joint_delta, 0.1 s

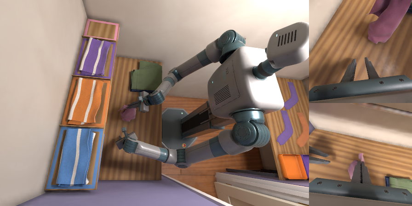R joints 22 6 -50 111 -9 -96 46, 587 1 202, 62 0 -78, 3 -100 3, 3. L joints 20 15 -13 91 34 -90 -42, 620 192 96, 20 -32 -93, -85 -53 0, 34. Torso joints 939. Base. Camera 584 338 1202, -16 -35 -92, -98 -1 17

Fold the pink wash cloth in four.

R485496505494520485497503 B500500500
